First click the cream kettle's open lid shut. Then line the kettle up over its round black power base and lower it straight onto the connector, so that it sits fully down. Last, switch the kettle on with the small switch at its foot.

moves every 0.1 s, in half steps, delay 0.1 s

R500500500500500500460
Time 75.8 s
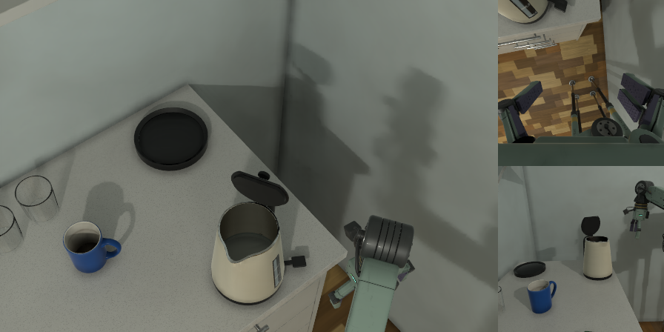C555 R559782377504599514589490545120e540768292

R500488506502488501460
R501470517503472503460e502480513
R501448527507452504460e491480539
R500434537512436503460e483480560
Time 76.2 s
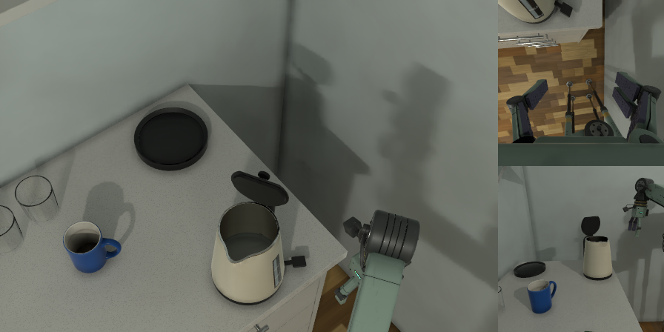C555 R559777379501599517581490558103e540766294

R496428543513430504460e494468559
R493424548518426503460e497466563
R485424552520424502468e501466561
R476430554523426500500e508464552
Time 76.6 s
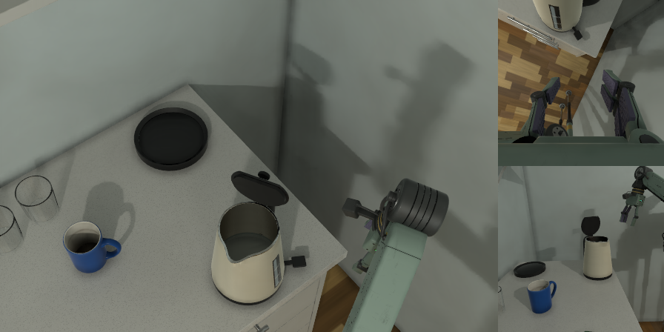C555 R558761389488596525540482590066e538760307

R470438556525428499500e512466545
R460444559530428496500e511472541
R450456559531430494500e511476526
R443470555531436494500e511480513
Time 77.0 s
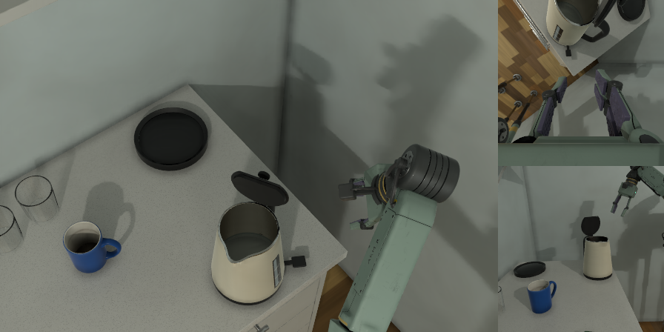C555 R551748401475591533488464592048e541752317

R448482545528446497500e506492510
R460492530521462498500e500500506
R474498518513478498500e498502501
R490500507506492500500e498502499
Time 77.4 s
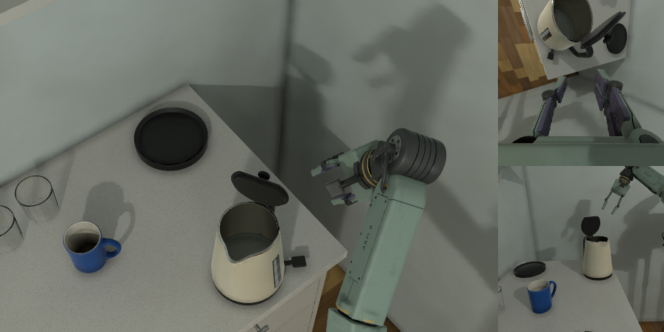C555 R541744410465586537456450575048e542750320

R498500501
hold
hold
R492506512504492499500
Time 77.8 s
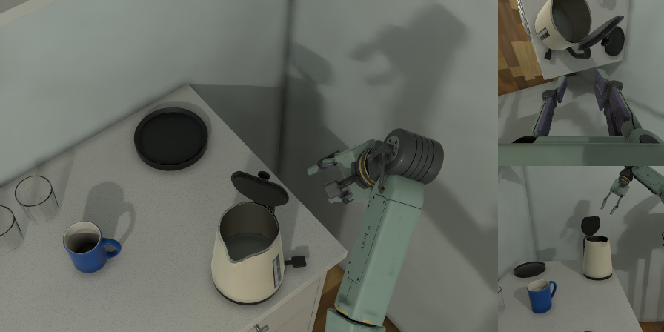C555 R540744410465585538455449573048e542750320

R479514531513478498500
R461524551520466495500
R444530565529456494500e486514521
R433536566531456492500e469536535
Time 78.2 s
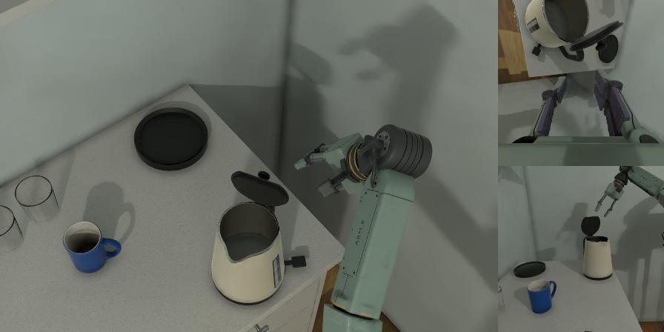C555 R534748418459582540441443557048e542750321

R423540559529462494500e464548533
R423536524520472495500e462558518
R431524472e468556481
R445506439504498499500
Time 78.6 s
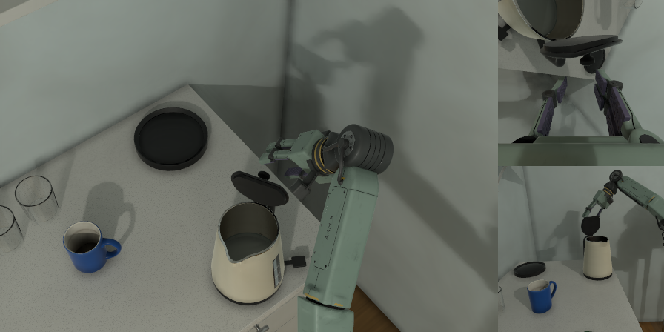C555 R518756426453577543427439530048e535759328

R459490426502500501500
R470490429e508506436
R472502430
R474520439
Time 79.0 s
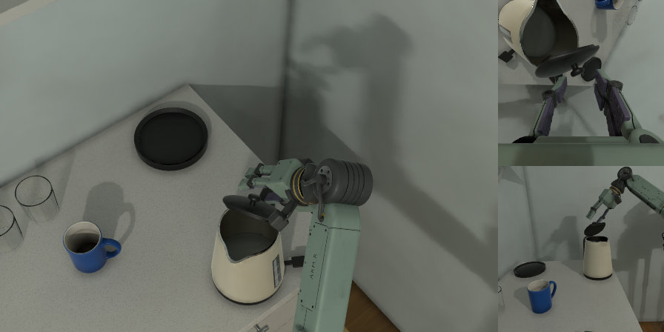C555 R510755411452576544428438530048e533765316

R480542453
R486550467
R491542479
R495534488
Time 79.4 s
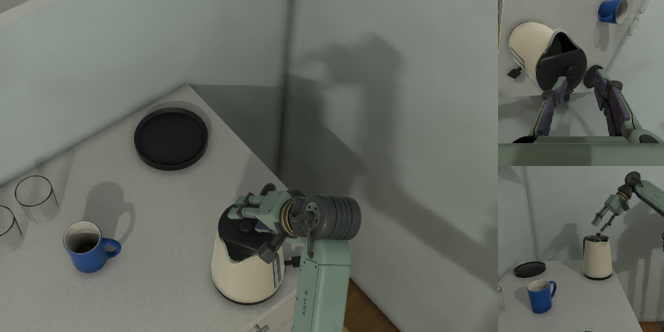C555 R506763401452576544428438529048e533772304

R497526497
R502506507
R508478517
R520472541
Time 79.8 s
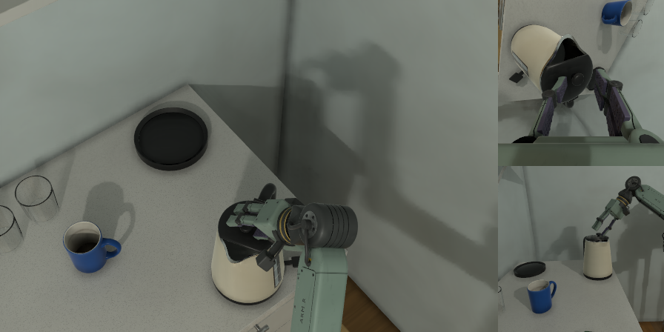C555 R506766401452576544427438530048e532775302

R536486564501500498500
R544508579
R547522584501500498500e489490570
R540532578e484508570
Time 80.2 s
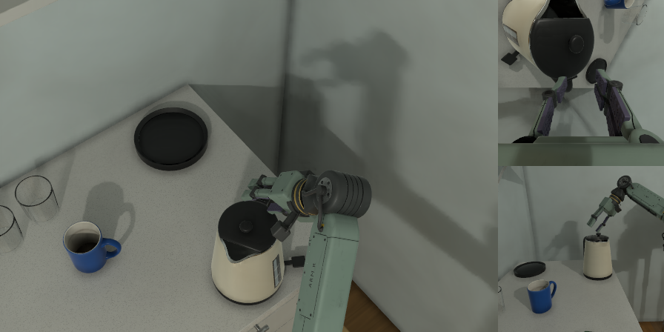C555 R513765415453577544427439530048e532769312

R529540566501500498500e486514556
R510550546
R491556524
R481554509500502500500
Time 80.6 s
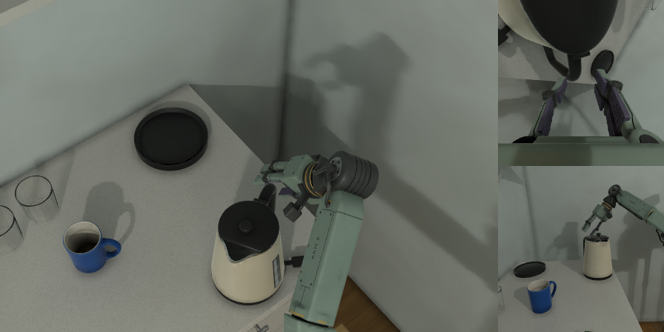C555 R518774428454577543426440529048e529771324

R481542503
R487528501
hold
hold
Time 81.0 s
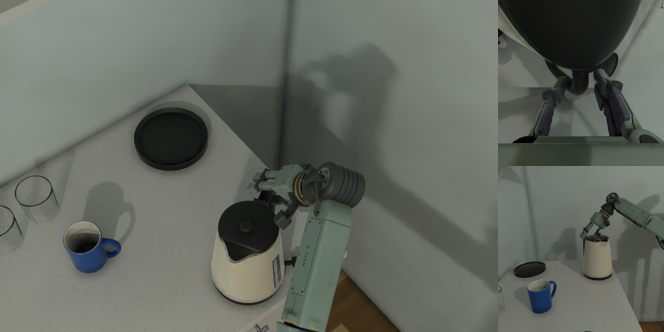C555 R514782429454578544426440530048e527776323

hold
hold
R504500501498512499475
R508500502498526501500
R510500503495540503500
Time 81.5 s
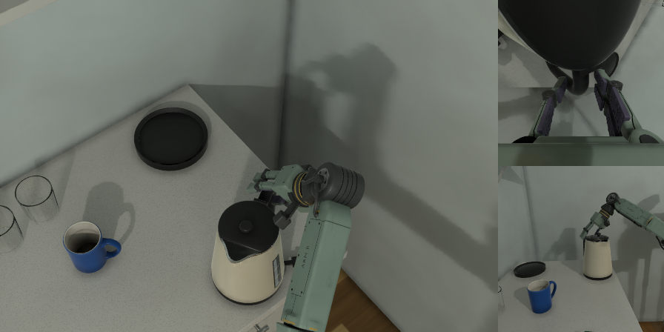C555 R515782429456578545427440533047e527777323

R514500502493550504500
R513500499488554511500
R511502497484552520500
R507502496477546531500
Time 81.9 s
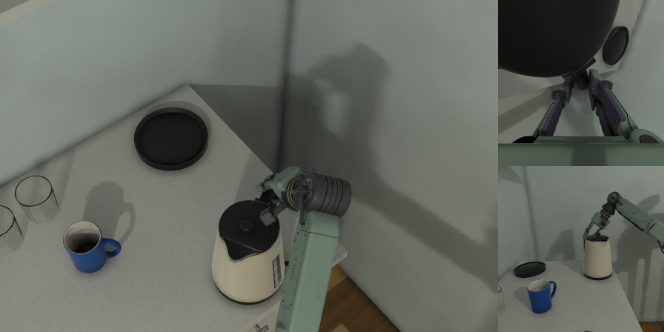C555 R517782429469579553446439559027e526782321

R502504494475540539500
R496502493472538540495
R493502490470538539500
R487500488471542537500
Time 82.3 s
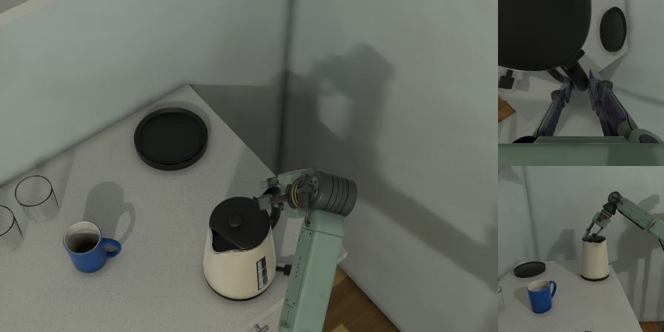C555 R518782427466580550484443581028e526779320

R481498486472544534500
R478498490475542528500
R482496491476538526500
R487496494481528522500
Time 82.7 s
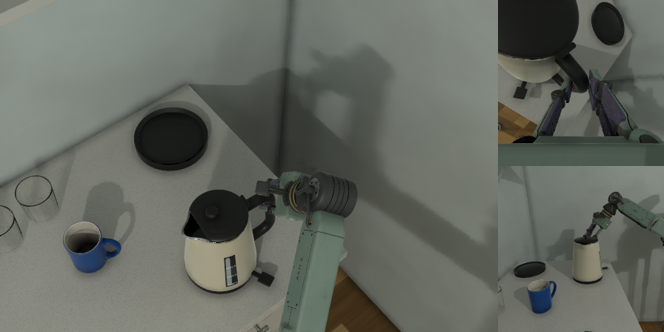C555 R514783425461579547522459588027e527778318

R491498495487518517521
R499498496490506520500e502492501
R507500498494496527500
R513502498496490536500
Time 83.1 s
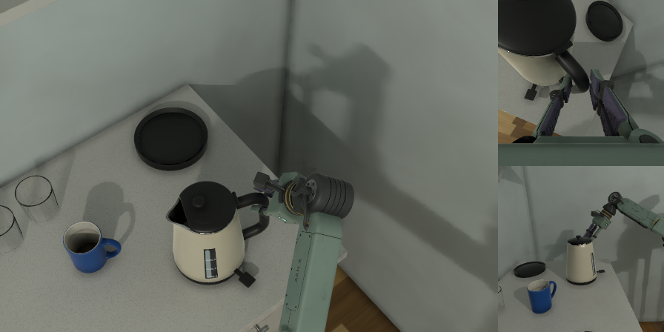C555 R512782424457578545540472587034e528777317

R514502496496486543500
R516500494498484545500
R518502497498484545500
R516502496498486545500e506478529
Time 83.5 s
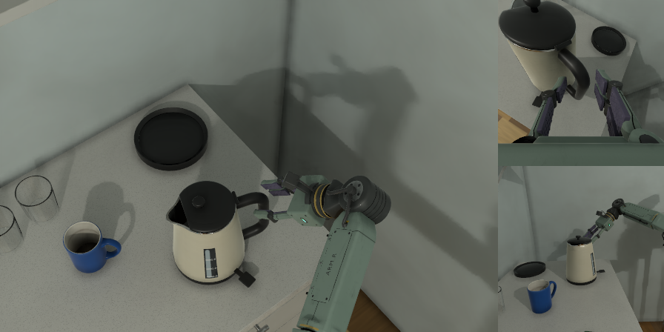C555 R515783423431562538538486592049e531769317

R516500496497488541500e500490537
R511502497498488530500e504484530
R509500498500492523500e508480523
R504500499499496512500
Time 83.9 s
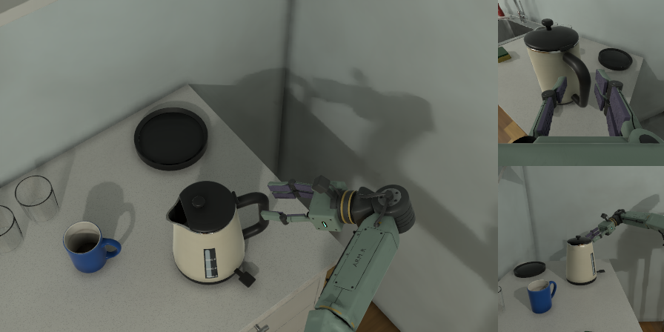C555 R518783422413540529531498595049e532765323

hold
R500500500
R500500500500500500500
R498500501
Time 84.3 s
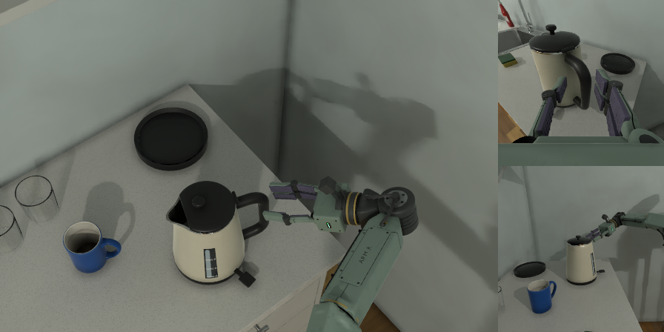C555 R519783422410535528529500596049e532763325

R483508510502496507500
R467518520504494514488
R458532523505494518500
R459536513504494516482
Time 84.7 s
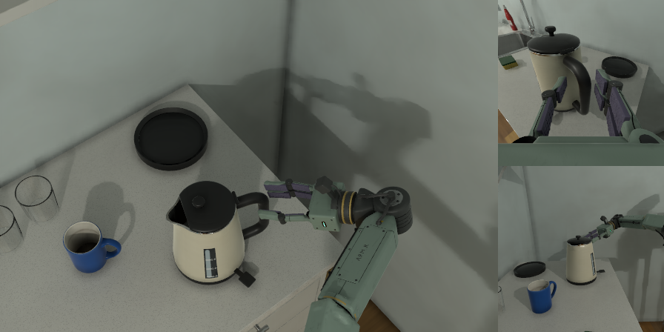C555 R515785424408530526527500596048e532763327

R476528489503494511500
R497516466504496509500
R505514447501496511500
R503514438501496511500
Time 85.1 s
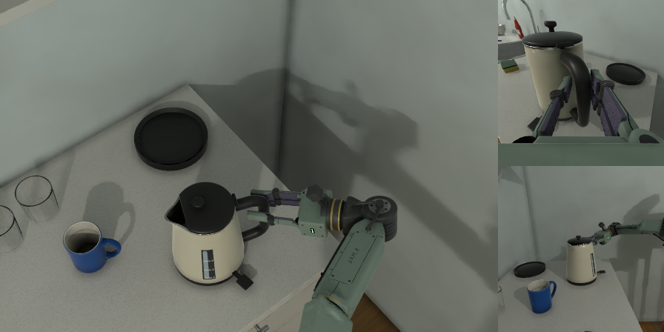C555 R510790423405520523523499597031e531765328

R500514435501496511500
R495514438501496511500
R491512450502494509500
R493508465500496506500
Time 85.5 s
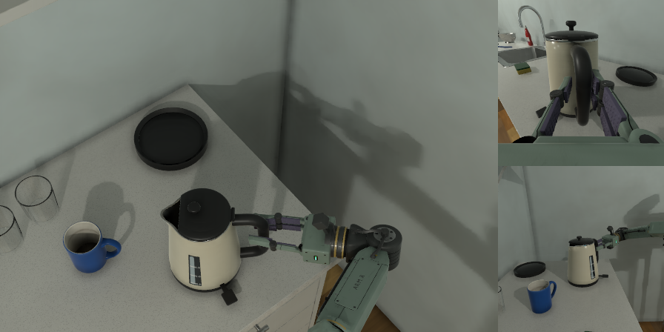C555 R510793410403511521521500598031e532765318

R497504482
R498502491
hold
hold
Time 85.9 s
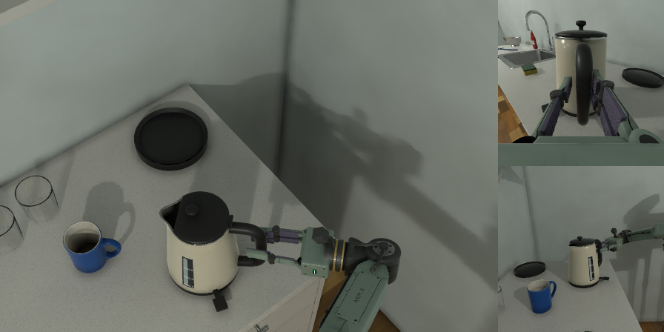C555 R509794405402508519519500598031e533765314

R479504507501496504500
R459508513502494509500
R457510513502494507500e497502518
R467508507501498504492
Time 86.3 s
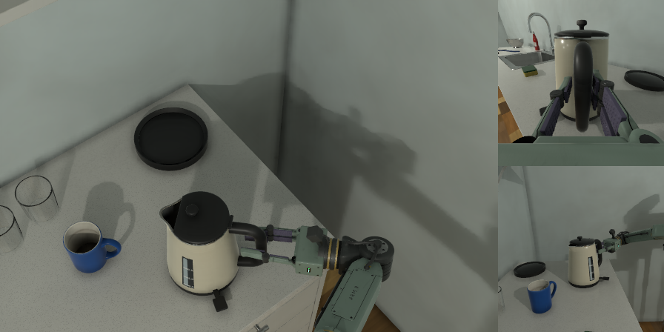C555 R505795406402505517517500599030e532766316

R482502503499500502500
R494500500500500500470
R498498499
hold
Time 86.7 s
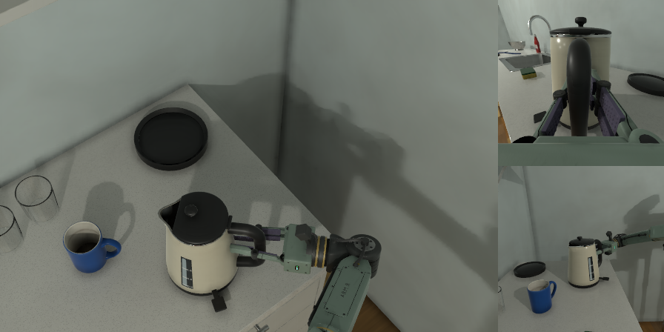C555 R501796408401503516516500599020e532766317

R498496499
R500496500
R500494500
R500490500
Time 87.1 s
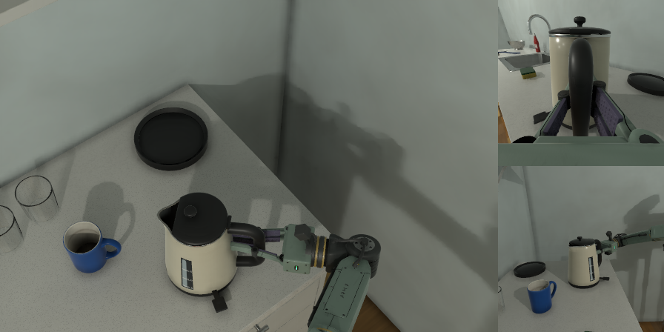C555 R500796407401504516516500599012e532766316

R500470500
R501450504
R496436522
R487434544503502511500e496498530
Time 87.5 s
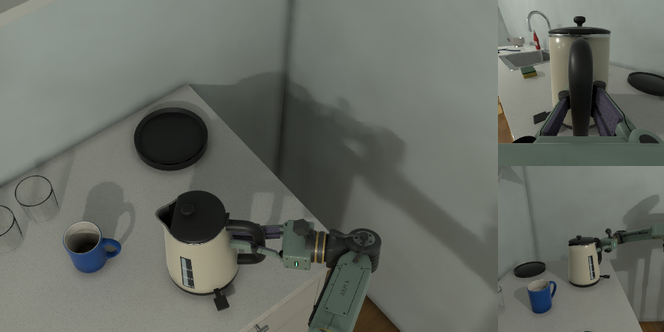C555 R500792408402509515515500599011e533765315

R480456569501504511500e481520551
R476480585502506509500e481522567
R475492595502508507500e489514576
R477494597502508507500e495510577
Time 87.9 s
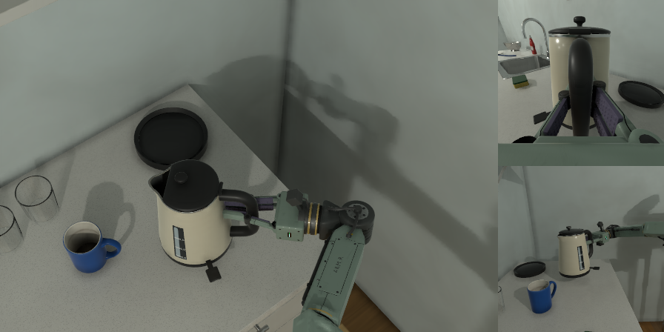C555 R496784421402506517517500599011e531767325

R475492595e497512578
R476492593502506507500e500512573
R475490595500508506500e504514574
R477490595e508514575
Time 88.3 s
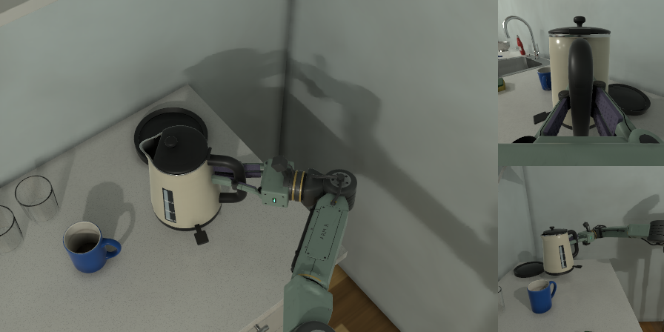C555 R490784442402507521521500598011e530770342

R476492593502506509500e512512574
R477492595502508509500e518508576
R475490595e522512577
R478492593502506507500e523520579
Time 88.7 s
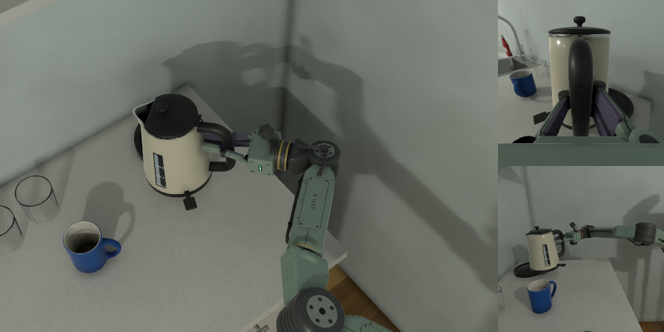C555 R483785463403506525525500597011e532773358

R480494584502506507500e524524569
R482494572502506507500e524522563
R487490554
R493488538502504509500
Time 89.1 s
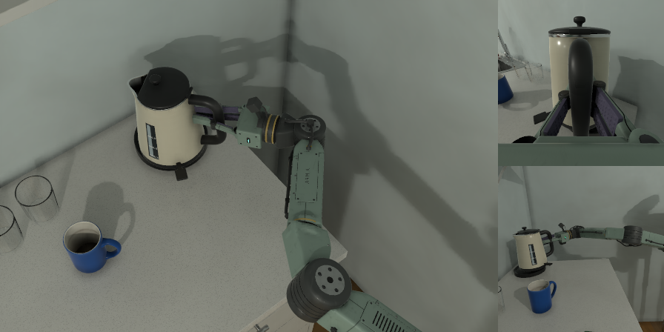C555 R478786482404507528528499596011e537778374

R499488518
hold
R501486498
R501488498504500509500
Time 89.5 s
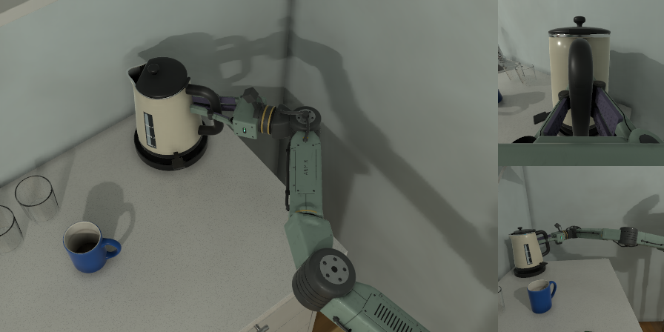C555 R477786488405507529529500596011e540780379

R501488498503500511500
hold
R501490496502500509500
R503490497504500509500
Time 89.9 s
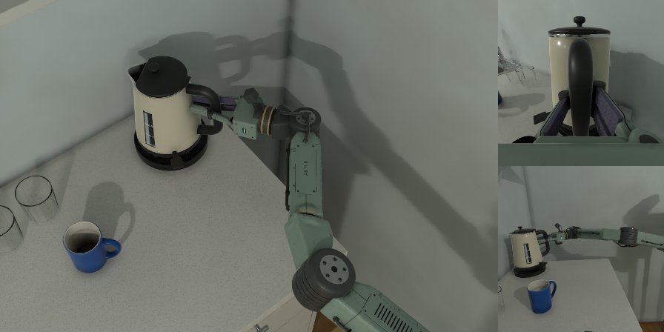C555 R477785488405505529529500596011e540780379

hold
hold
hold
R501490498
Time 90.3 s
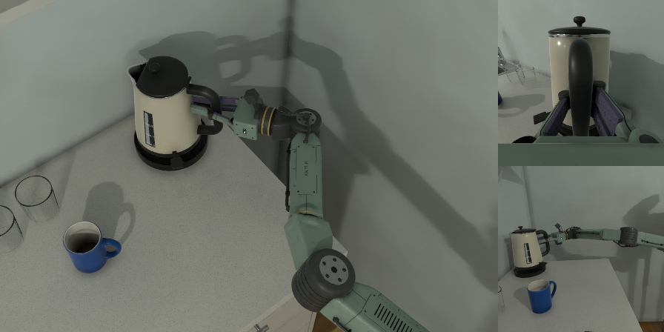C555 R477785487405504529529500596011e539780379

R501488498
R501486498
hold
hold
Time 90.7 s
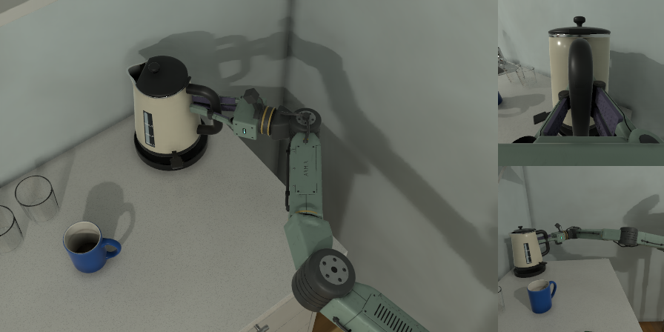C555 R477785487405504529529500596011e539780379

hold
R502502499502500509500
R504514501
R504518501500500508500e502504507
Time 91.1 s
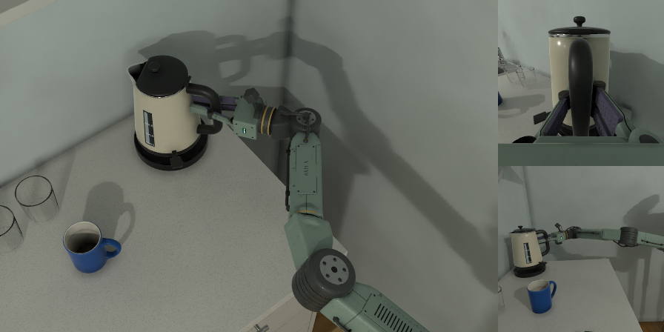C555 R477785487405504529529500596011e539780379

R504512501e505496505
R504504499e505492504
R504502499e505492504
R502504499e501500502
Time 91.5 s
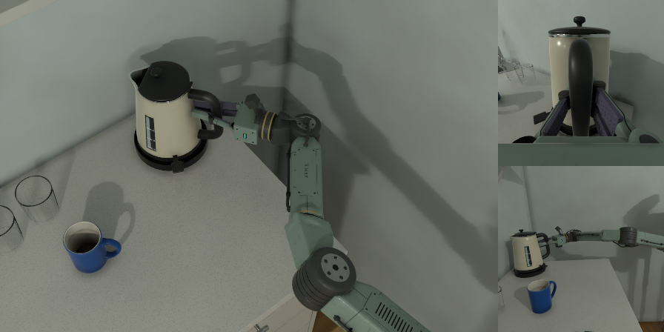C555 R477790488405503530530501596011e540780380

R501508498500498500525
hold
hold
R500508500
